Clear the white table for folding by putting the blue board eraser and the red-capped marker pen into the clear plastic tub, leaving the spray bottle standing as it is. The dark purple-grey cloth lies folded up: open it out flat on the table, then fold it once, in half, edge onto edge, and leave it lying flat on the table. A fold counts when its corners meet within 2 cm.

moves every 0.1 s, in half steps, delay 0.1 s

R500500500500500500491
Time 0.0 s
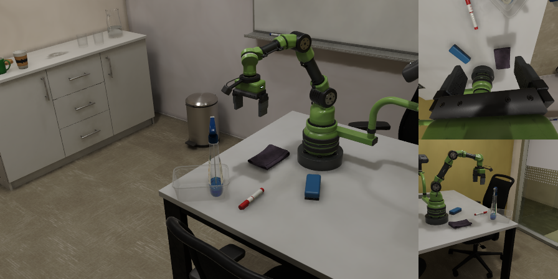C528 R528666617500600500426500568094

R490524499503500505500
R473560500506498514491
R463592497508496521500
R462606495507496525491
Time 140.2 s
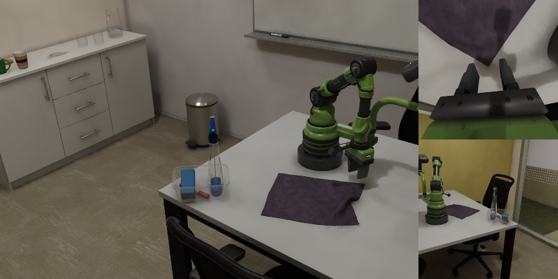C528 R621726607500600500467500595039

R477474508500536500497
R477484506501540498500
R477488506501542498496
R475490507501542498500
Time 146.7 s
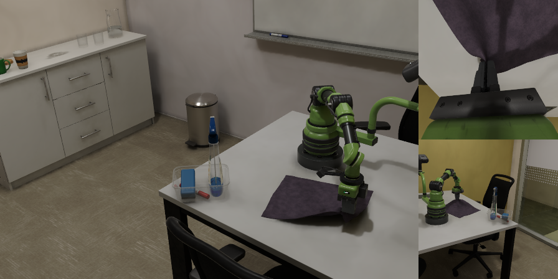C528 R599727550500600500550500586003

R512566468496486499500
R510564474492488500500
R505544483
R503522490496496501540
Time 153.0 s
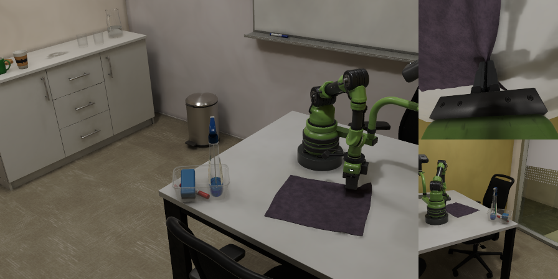C528 R613732593500600500542500591003

R462418417
R459424414
R457446408
R454472404
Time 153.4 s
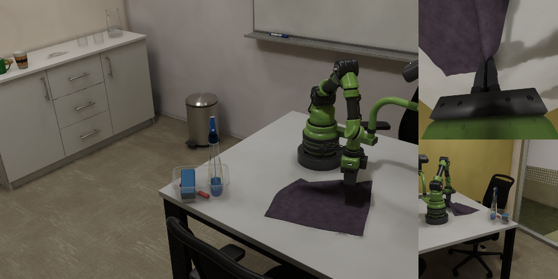C528 R606719578500600500542500591003

R456508409
R462532419
R467552429
R471556439
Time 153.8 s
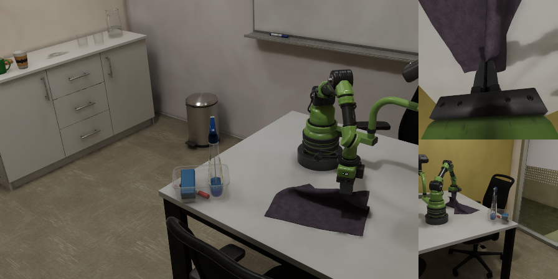C528 R599722564500600500542500591003

R481542459
hold
hold
R500502500500500500500
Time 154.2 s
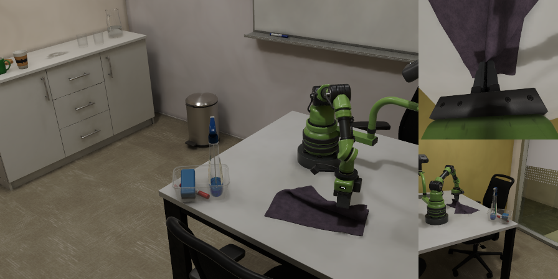C528 R597728558500600500542500591003

R500502500
hold
hold
R498518485500498500500
R496536472
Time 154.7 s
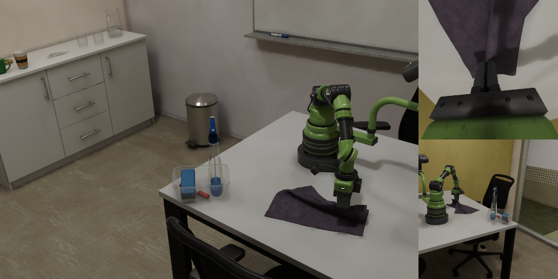C528 R597728558500600500542500591003

R493550460500496500500
R493550460
R496534472
R498518485498500499540
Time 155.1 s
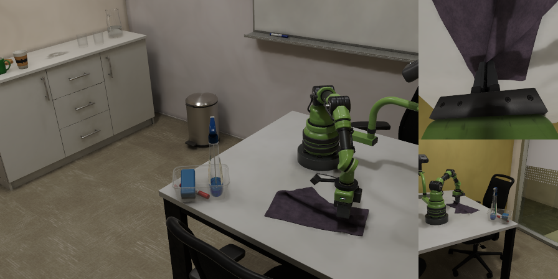C528 R596736552500600501540500592003

R499504496500500500540
R498500499500500500540
R500500500500500500531
hold
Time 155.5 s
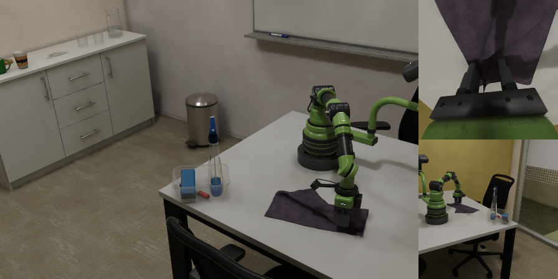C528 R596737551500600500540500592057

hold
R500500500
hold
hold
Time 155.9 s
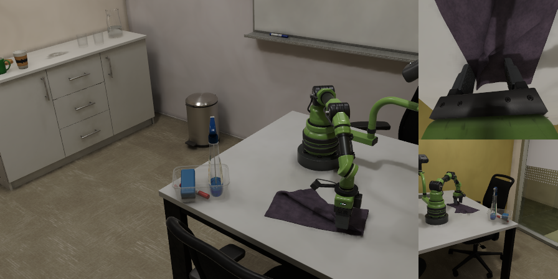C528 R596737551500600500540500592059

R500454500
R499414504500500500497
R495398517500508500500
R488418538500520500495
